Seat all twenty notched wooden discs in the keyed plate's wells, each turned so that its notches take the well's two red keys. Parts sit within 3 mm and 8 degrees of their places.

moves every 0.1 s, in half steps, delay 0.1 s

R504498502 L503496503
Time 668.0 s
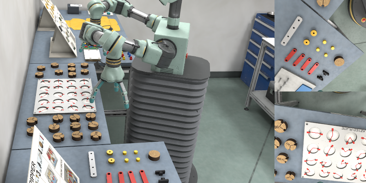C529 R458679694500600500484500401142t500418647i571541647m429541647e484629758 L494670541500600500516500599142t500582647i571459647m429459647e465623603

B501500504
B503499513
R501498502 L503498500 B506499527
B510498541
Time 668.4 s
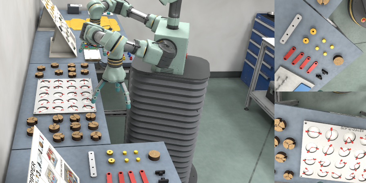C529 R456678691500600500487500401142t500418647i571541647m429541647e480629756 L498670539500600500512500599142t500582647i571459647m429459647e467623600

B513498553
B516498563
B517498571
B519497577
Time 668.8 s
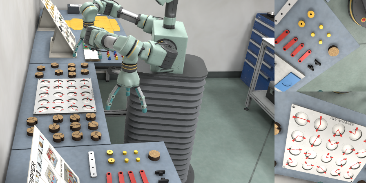C529 R449679673500600500504500400142t500418647i571541647m429541647e462629741 L516670531500600500495500600142t500582647i571459647m429459647e475623585

B519497580
B519498580
B519498578
B518498574
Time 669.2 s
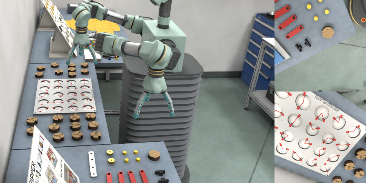C529 R445679648500600500526500404142t500418647i571541647m429541647e442629717 L542670524500600500473500596142t500582647i571459647m429459647e490623568

B516498567
B514498557
B511498546
B508498533
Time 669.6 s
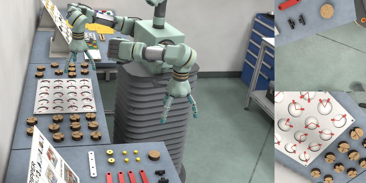C529 R445679629500600500542500409142t500418647i571541647m429541647e431629697 L562670523500600500457500590142t500582647i571459647m429459647e503623558

B504499519
L501496504
hold
hold
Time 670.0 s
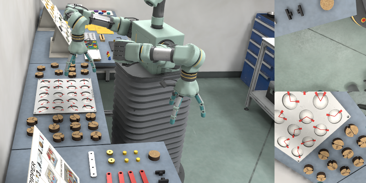C529 R446678625500600500545500411142t500418647i571541647m429541647e429629693 L566670524500600500454500589142t500582647i571459647m429459647e506623556

hold
hold
R498506513t500502501i498499501m502499501
R495512525500498500500t500508503i489494504m511494504
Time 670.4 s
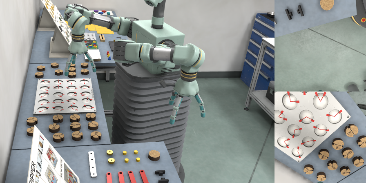C529 R446679625500600500545500411142t500418647i571541647m429541647e429629693 L566670524500600500454500589142t500582647i571459647m429459647e506623557

R489518546500494500500t500505500i496498500m504498500
R482520565500492500500
R479520586500490500500t500500498i501501498m499501498
R478522600500490500500t500502499i499499499m501499499
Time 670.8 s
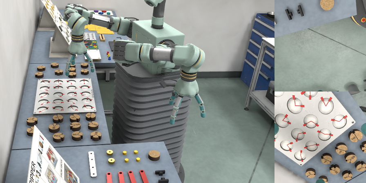C529 R443682634500600500549500413135t500424647i566538647m434538647e426631702 L566670524500600500454500589142t500582647i571459647m429459647e506623557

R477526612500488500500t500503499i497498499m503498499
R474530617500488500500t500505499i494496499m506496499
R472530621500486500500t500504500i497498499m503498499
R470530622500486500500t500507500i496498500m504498500
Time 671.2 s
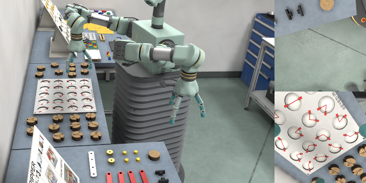C529 R438687652500600500554500416123t500429646i560534647m440534647e424635721 L566670524500600500454500589142t500582647i571459647m429459647e506623557

R469530621500486500500t500508500i495498500m505497500
R468532617500486500500t500509500i495497500
R466532618502488499500t500507500i496497500m505497500
R468532619502488499500t500503500i496497500m505497500
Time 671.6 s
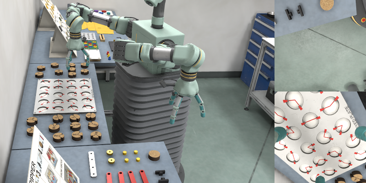C529 R433692671500600499561500421110t500439646i555532646m445532646e426639741 L566670524500600500454500589142t500582647i571459647m429459647e506623556

R469530621500488500500t500505500i495497500m505497500
R471530620500486500500t500503500i495498500m505497500
R471534617501486502500t500506500i495498500m505497500
R473540613501486502500i495497500m505497500
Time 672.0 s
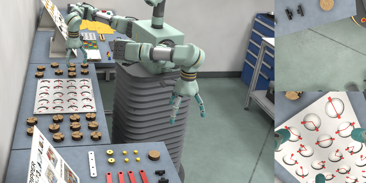C529 R427698691500600499567499426098t500443646i550529646m450528646e433642761 L566670524500600500454500589142t500582647i571459647m429459647e506623556

R474544609501488502500t500506500i495497500m505497500
R476544604500488500500i495497500m505497500
R477544593500490500500t500506500i495497500m505497500
R481546577500492500500t500507500i495497500m505498500
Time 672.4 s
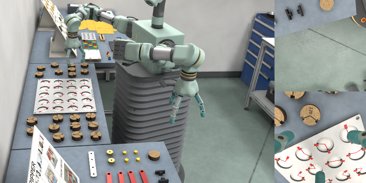C529 R423706708500600499572499430086t500449646i545526646m456525646e442647776 L566670524500600500454500589142t500582647i571459647m429459647e506623557

R486548554501494502500t500504500i496497500m505498500
R492548533t500505500i496497500m504498500
R497542518t500505500i496497500m504497500
R499532508i496498500m504497500
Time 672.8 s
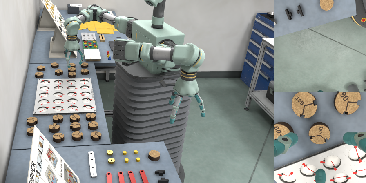C529 R421714715500600500574500432074t500456646i540523646m461523646e446650781 L565670524500600500454500589142t500582647i571459647m429459647e506623557

R500518503t500501500i498500500m501499500
R501506502500500500500t500506499i491495499m509495499
R503500500t500501500i498499500m502499500
Rt500505499i494496499m506496499
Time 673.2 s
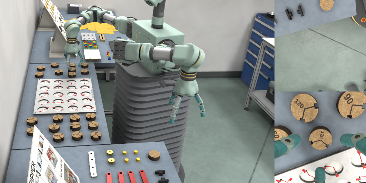C529 R420716716500600500574500432061t500461646i534520646m467519646e447651781 L565670524500600500454500589142t500582647i571459647m429459647e506623557

Rt500498501i502501501m498501501
hold
hold
Rm498501500
R503494500
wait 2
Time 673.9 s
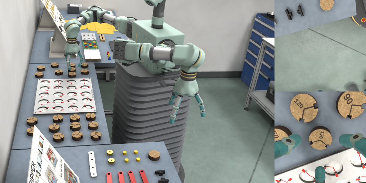C529 R421716716500600500574500432065t500459647i535520647m465520647e447651781 L565670524500600500454500589142t500582647i571459647m429459647e506623557

hold
hold
R502510499
R500524497
R500542497
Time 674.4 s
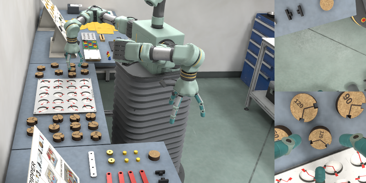C529 R421717715500600500574500432066t500459647i535520647m464520647e446651781 L566670524500600500454500589142t500582647i571459647m429459647e506623557

R502548499
R503548500
R503542500e492508491
R501534502
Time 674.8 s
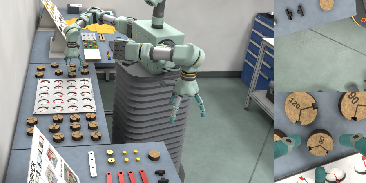C529 R420725715500600500574500432066t500459647i535520647m464520647e446654780 L565670524500600500454500589142t500582647i571459647m429459647e506623557

R501526502
R501516502
R501508502
R501502502
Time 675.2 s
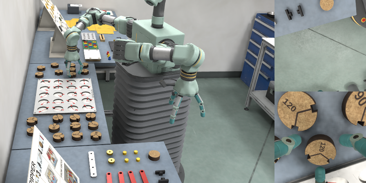C529 R420729715500600500574500432066t500459647i535520647m464520647e445654779 L565670524500600500454500589142t500582647i571459647m429459647e506623556

hold
hold
Rt500509500i492496500m508496500
Rt500512500i489494500m511494500
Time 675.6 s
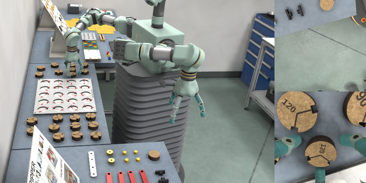C529 R420730715500600500574500432063t500461647i534520647m465520647e445654779 L566670524500600500454500589142t500582647i571459647m429459647e506623556

Rt500513500i489494500m511494500
Rt500502499i497498499m502499499
Rt500505498i493496497m507496497
Rt500510496i486492494m513492494
Rt500514495i483490493m517490493
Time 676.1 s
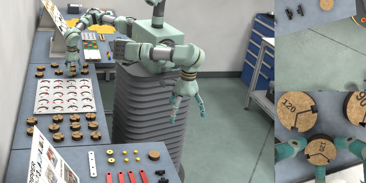C529 R420729715500600500574500432046t500469646i527516646m472516646e445654779 L566670524500600500454500589142t500582647i571459647m429459647e506623556

Rm516491494
hold
hold
R502484499t500512496
R502472499
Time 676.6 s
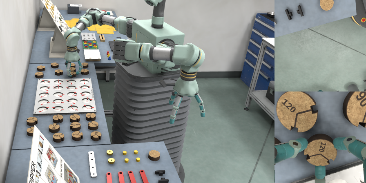C529 R420729715500600500574500432045t500470646i526515646m473515646e445654779 L565670524500600500454500589142t500582647i571459647m429459647e506623556

R502454496500502500500
R502446487500506500500
R508448459500518500500
R513456431500528500500
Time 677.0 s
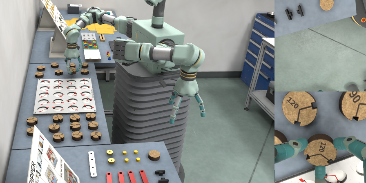C529 R420722713500600500571500430045t500470646i526515646m473515646e445652779 L566670524500600500454500589142t500582647i571459647m429459647e506623556

R516472410500538500500
R518486404500540500500
R518500411500538500500
R516510420500534500500
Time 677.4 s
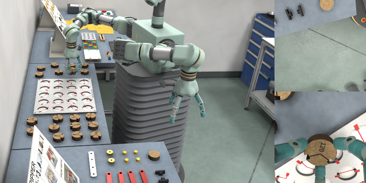C529 R423719698500600500555500417045t500470646i526515646m473515646e436653767 L565670524500600500454500589142t500582647i571459647m429459647e506623557

R513522441500526500500e468516443
R510530463500518500500
R506532482
R502526493
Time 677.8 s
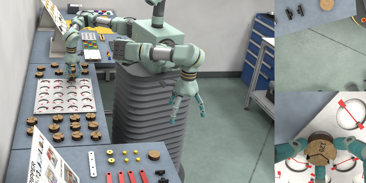C529 R425723690500600501544501410044t500470646i526515646m473515646e432655760 L566670524500600500454500589142t500582647i571459647m429459647e506623556

R500516500
hold
hold
hold
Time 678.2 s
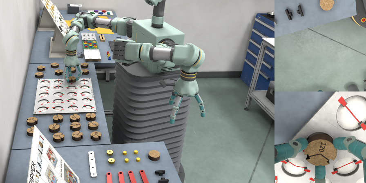C529 R424726690500600500544500410044t500470646i526515646m473515646e432656759 L566670524500600500454500589142t500582647i571459647m429459647e506623556

hold
R500498500
R498498501
R497500500
R498502501
R500504500
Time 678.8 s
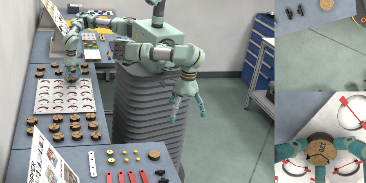C529 R424726690500600500544500410044t500470646i526515646m473515646e432657759 L566670524500600500454500589142t500582647i571459647m429459647e506623556

R500504500
R500504500
R500504500
R501504502
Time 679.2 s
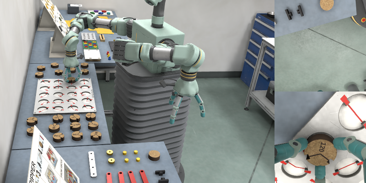C529 R424727690500600500544500410044t500470646i526515646m473515646e432657759 L566670524500600500454500589142t500582647i571459647m429459647e506623556

R501504502
R501504502
R500506503
R501498502
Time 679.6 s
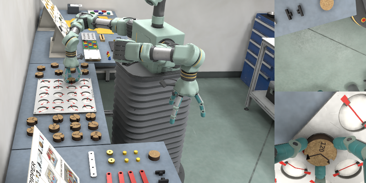C529 R424728690500600500544500410044t500470646i527515646m474515645e432658759 L566670524500600500454500589142t500582647i571459647m429459647e506623556

hold
hold
hold
hold
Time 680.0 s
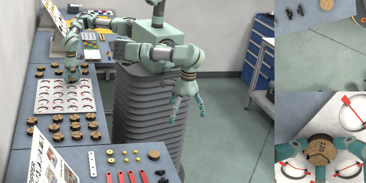C529 R424728690500600500544500410044t500470646i527515646m474515646e432658759 L565670524500600500455500589142t500582647i571459647m429459647e505623556

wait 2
R500498500
R500500500
R500502500
R501504502
R501504502
hold
